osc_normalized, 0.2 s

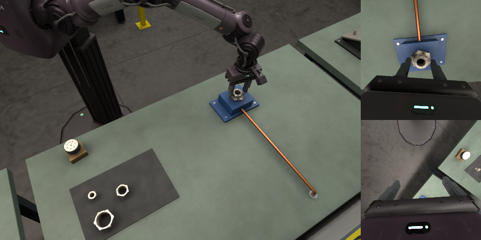R 375 24 1197, 0 0 -100, 0 100 0, 110. L -46 779 932, 0 0 -100, 64 -77 0, 51. Base. Camera 598 789 1642, -52 -20 -83, -35 94 0

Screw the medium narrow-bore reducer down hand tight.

[0.000, 0.002, 0.000, 0.000, 0.000, 0.000, -1.00, 0.003, 0.001, 0.000, 0.011, -0.002, 0.604, 0.08, 0.000, 0.000, 0.000]
